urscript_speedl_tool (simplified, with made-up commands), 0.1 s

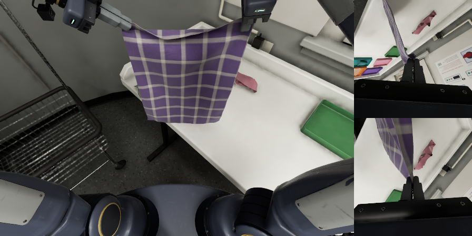R 165 208 411, 18 89 41, 2 -42 91, 2. L -126 210 419, 71 64 29, 2 -42 91, 2. Base. Head 0 56. Camera 681, 0 83 56, 100 0 0

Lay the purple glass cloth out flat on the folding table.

right: speedl(in_tool([0.001, -0.004, -0.005, 0.00, 0.00, 0.00]), a=5)
right: rq_move(255)
left: speedl(in_tool([-0.002, -0.004, -0.004, 0.00, 0.00, 0.00]), a=5)
left: rq_move(255)
set_base([-0.026, -0.038, 0.12])
set_head([0.00, 0.00])
